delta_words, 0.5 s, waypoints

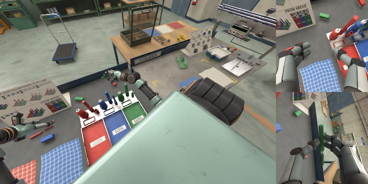R -234 512 487, -89 31 35, -14 -89 44, 9, tips 0 -14 145, 12 13 147, -12 12 147. L -537 539 147, -6 85 52, 99 0 12, 61, tips 0 40 145, 12 -38 146, -12 -39 146. Base. Head -42 56. Camera 788, 0 83 56, 100 0 0

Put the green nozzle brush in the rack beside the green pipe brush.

R near 1 tipaway 0 close 9t500511496i500493497m500492497 L right 0 ccw 1 open 1t500500500i500499500m500500500 B468517376 E505500
